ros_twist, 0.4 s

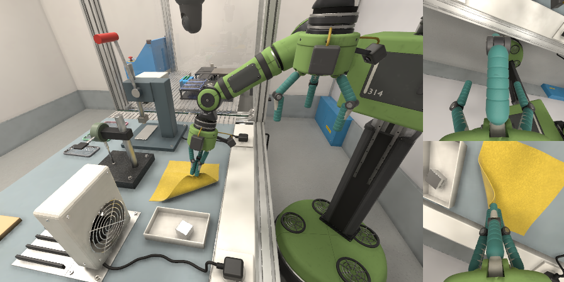R 640 -265 66, 32 3 -95, 18 -98 3, 4. L 504 -34 296, 0 0 -100, 0 -100 0, 102. Camera 839 138 468, -46 -70 -55, -82 57 -4

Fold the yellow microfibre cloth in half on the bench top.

right_twist: {linear: {x: -0.156, y: -0.095, z: -0.023}, angular: {x: 0.38, y: -0.09, z: -0.98}}
right_gripper: {position: 0.000}
left_twist: {linear: {x: 0.000, y: 0.000, z: 0.000}, angular: {x: 0.00, y: 0.00, z: 0.00}}
left_gripper: {position: 0.102}
